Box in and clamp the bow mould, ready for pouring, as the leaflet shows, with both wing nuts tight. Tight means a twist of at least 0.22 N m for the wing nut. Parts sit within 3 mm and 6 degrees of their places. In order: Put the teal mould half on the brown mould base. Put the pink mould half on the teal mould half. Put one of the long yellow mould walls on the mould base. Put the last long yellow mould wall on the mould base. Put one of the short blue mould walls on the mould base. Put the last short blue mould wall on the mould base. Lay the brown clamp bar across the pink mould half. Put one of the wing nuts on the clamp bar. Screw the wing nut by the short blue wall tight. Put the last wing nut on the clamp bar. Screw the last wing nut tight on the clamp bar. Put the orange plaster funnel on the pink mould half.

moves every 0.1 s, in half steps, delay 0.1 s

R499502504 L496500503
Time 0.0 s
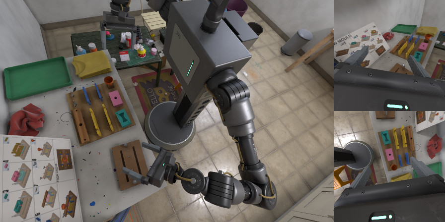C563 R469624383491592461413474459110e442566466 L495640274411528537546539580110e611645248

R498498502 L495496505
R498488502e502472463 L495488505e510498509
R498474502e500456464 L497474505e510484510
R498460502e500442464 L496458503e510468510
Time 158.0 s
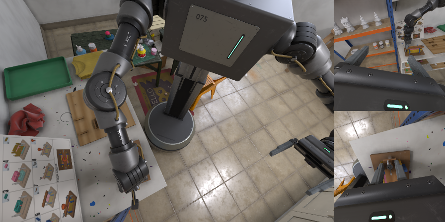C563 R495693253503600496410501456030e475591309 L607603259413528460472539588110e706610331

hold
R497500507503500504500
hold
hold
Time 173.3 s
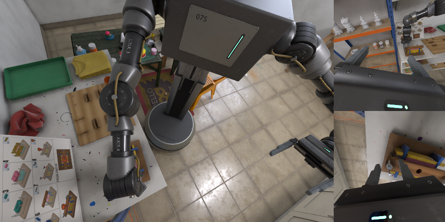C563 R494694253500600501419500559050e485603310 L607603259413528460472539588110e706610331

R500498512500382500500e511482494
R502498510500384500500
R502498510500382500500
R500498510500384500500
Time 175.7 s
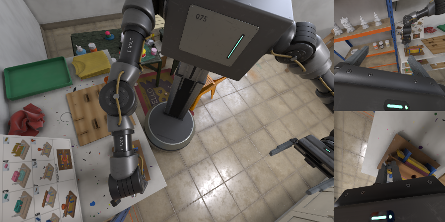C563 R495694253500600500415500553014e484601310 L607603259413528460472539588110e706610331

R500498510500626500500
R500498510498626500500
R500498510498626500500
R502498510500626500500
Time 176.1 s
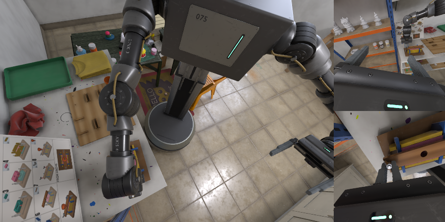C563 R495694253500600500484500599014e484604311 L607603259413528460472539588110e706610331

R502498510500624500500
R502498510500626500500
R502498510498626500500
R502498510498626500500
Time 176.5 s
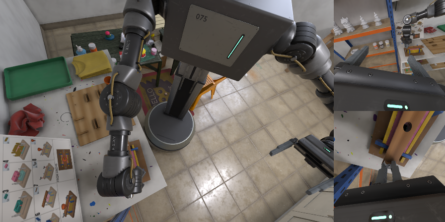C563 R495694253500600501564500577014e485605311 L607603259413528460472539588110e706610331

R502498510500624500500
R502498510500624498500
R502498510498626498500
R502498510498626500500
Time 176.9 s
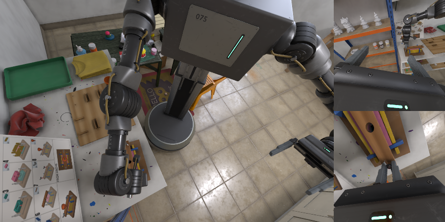C563 R495694253500600500600500503014e484607312 L607603259413528460472539588110e706610331

R502498510500626500500
R502498510500626498500
R502498510500626498500
R502498510500626500500
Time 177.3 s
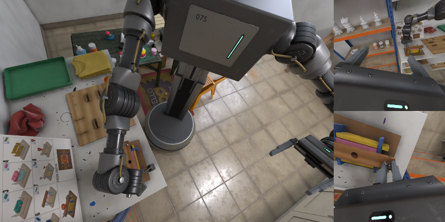C563 R495694253500600500569500427014e483610313 L607603259413528460472539588110e706610331

R502498510500618500500
R502498510500580500500
hold
hold
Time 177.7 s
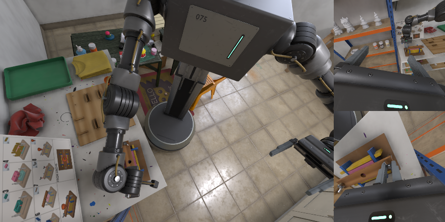C563 R495694253500600500509500400014e482613315 L607603259413528460472539588110e706610331

hold
R502498510498498500536
R502498510498494500500
R502498510500482500500
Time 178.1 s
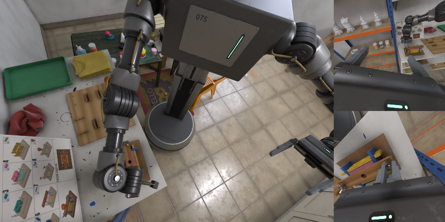C563 R495694254500600500509500400021e482613315 L607603259413528460472539588110e706610331

R501498508500468500500
R501500506500436500500
R501500508500406500500
R501498508500388500500
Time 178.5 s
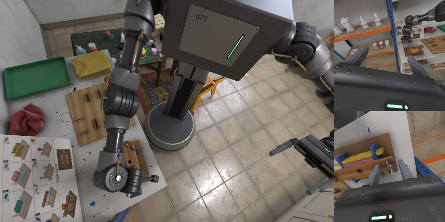C563 R495695254500600500539500408050e482613315 L607603259413528460472539588110e706610331

R499498508500384500500
R499498508500382500500
R502498510500382500500
R502496510500384500500
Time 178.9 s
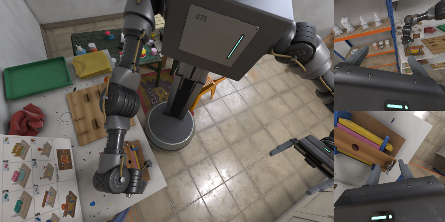C563 R495695254500600500593500463050e483610313 L607603259413528460472539588110e706610331

R501496508500382500500
R501498508500382500500
R502498510500382500500
R500498512500384500500
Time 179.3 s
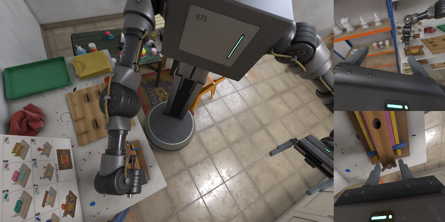C563 R495695253500600500592500540050e484608312 L607603259413528460472539588110e706610331

R500496512500384500500
R500498512500384500500
R500498510500384500500
R502498510500384500500
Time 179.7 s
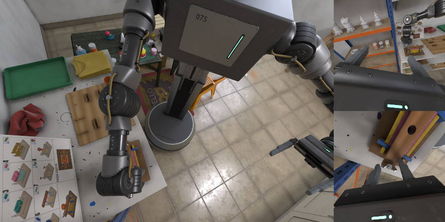C563 R495695254500600500536500593050e484606312 L607603259413528460472539588110e706610331

R502496510500382500500
R502496512500382500500
R500498512500384500500
R500498512500384498500
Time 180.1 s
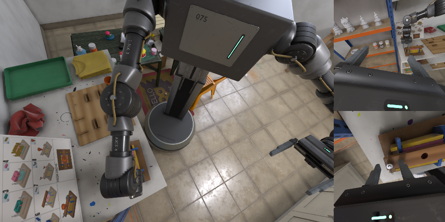C563 R495694253500600501459499591050e485604311 L607603259413528460472539588110e706610331

R502498512500382498500
R502498512498384500500
R500498514498382500500
R500498512500384500500
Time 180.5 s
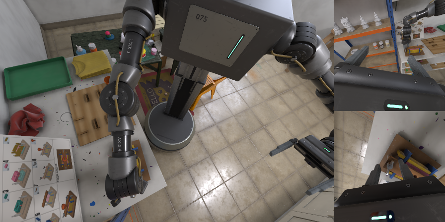C563 R495694253500600500406500535050e485603310 L607603259413528460472539588110e706610331

R500498510500384500500
R502498510500382500500
R500498510500384500500
R500498512500384500500
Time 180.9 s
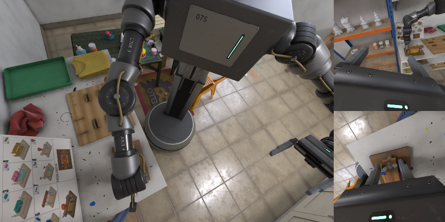C563 R495694253500600500409500458050e483600310 L607603259413528460472539588110e706610331

R500500510500388500480
R498500511500412500500
R502500510500442500460
R500498510500470500460
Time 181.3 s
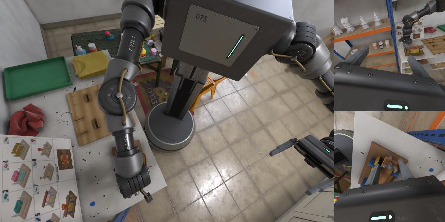C563 R495694254500600500456500410050e483597309 L607603259413528460472539588110e706610331

R502500510500486500460
R499500508
R499500508500510500466
R500500510500550500500
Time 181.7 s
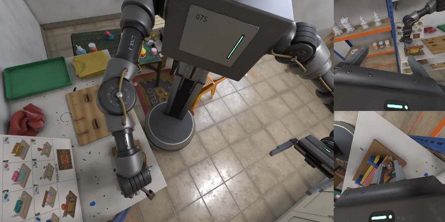C563 R495694253500600500464500407020e482596309 L607603259413528460472539588110e706610331

R502500510500592500500
R502500510500618500500
R502500510500624500500
R502500510500624498500
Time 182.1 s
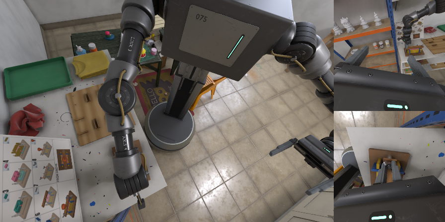C563 R495694253500600500417500444014e483598309 L607603259413528460472539588110e706610331

R502500510500622498500
R502500510500622500500
R500498510500622500500
R500498510500624500500
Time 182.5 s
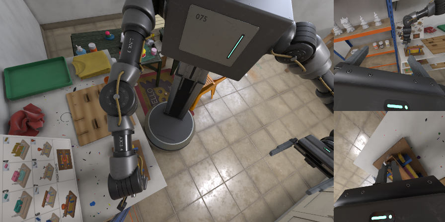C563 R495694253500600501403500523014e484602310 L607603259413528460472539588110e706610331

R502498510500624500500
R502498512498624500500
R502498512498622500500
R502498512500624500500
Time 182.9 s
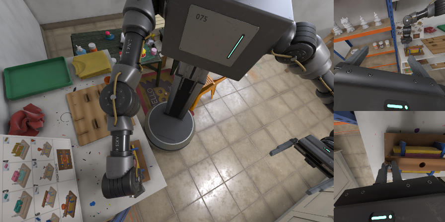C563 R495694253500600500452500588014e485604311 L607603259413528460472539588110e706610331

R502498510500624500500
R502498510500624500500
R502498510500622500500
R502498510500624500500
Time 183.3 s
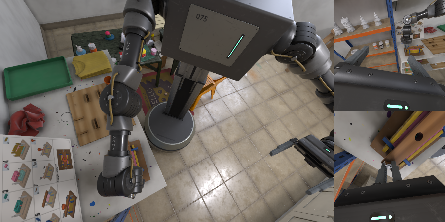C563 R495694253500600500533500594014e485606311 L607603259413528460472539588110e706610331

R502498510498622500500
R502498510498624500500
R502498510498624498500
R502498510500624498500
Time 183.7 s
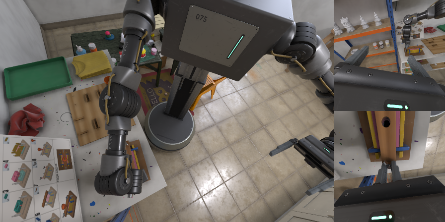C563 R495694253499600500592500539014e484608312 L607603259413528460472539588110e706610331

R502498510500624498500
R502498510500624500500
R502498510500624500500
R502498510500624500500e506500499
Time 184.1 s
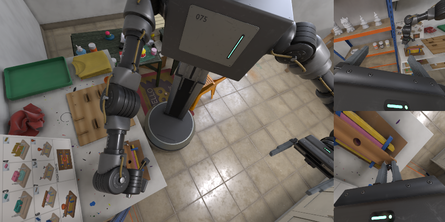C563 R495694253500600500591500458014e483610313 L607603259413528460472539588110e706610331

R502498510498624500500e504500499
R502498510498624500500e504500499
R502498510500616500500e505506503
R502498510500578498500e506506501
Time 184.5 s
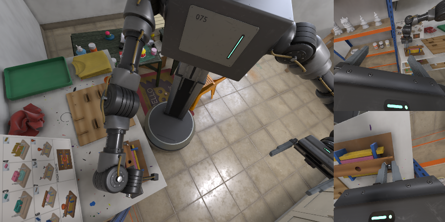C563 R495695253500600500530500405014e482612314 L607603259413528460472539588110e706610331

hold
hold
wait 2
R502498510500498500536
R502498510500492500500
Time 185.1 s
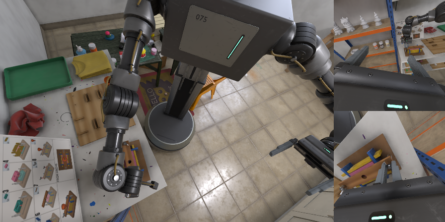C563 R495695253500600500506500400014e482614315 L607603259413528460472539588110e706610331

R502498510500482500500
R501498508500466500500
R501500508500434500500
R501500508500402500500
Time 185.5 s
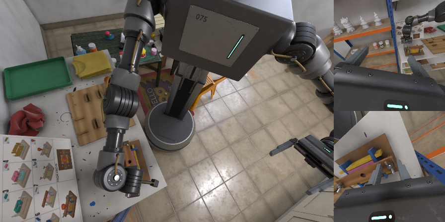C563 R495695254500600500517500401048e482614315 L607603259413528460472539588110e706610331

R499500508500384500500
R499496508500380500500
R501496508500380500500
R502496510500382500500
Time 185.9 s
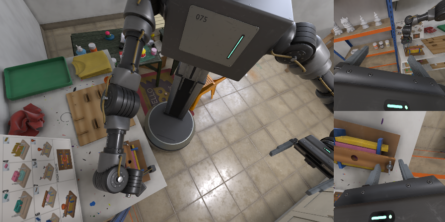C563 R495695254500600500578500437050e483611314 L607603259413528460472539588110e706610331

R502498510500380500500
R500498510500380500500
R500498510500380500500
R500498510500380500500
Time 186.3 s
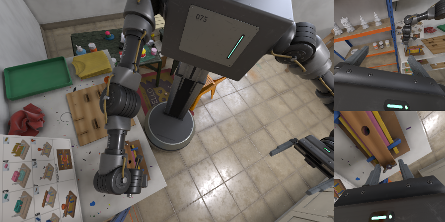C563 R495695253500600500599500513050e483609313 L607603259413528460472539588110e706610331

R502498510500380498500
R502498510500380498500
R502496510500380500500
R502496512498386500480
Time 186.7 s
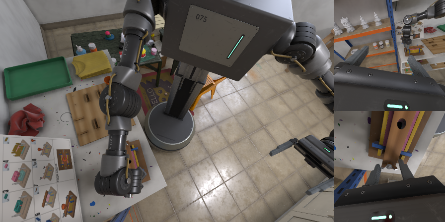C563 R495695253500600500559499581050e484607312 L607603259413528460472539588110e706610331

R502498512498410500500
R500498512500440500460
R500498510500468500473
R500496510500486500500
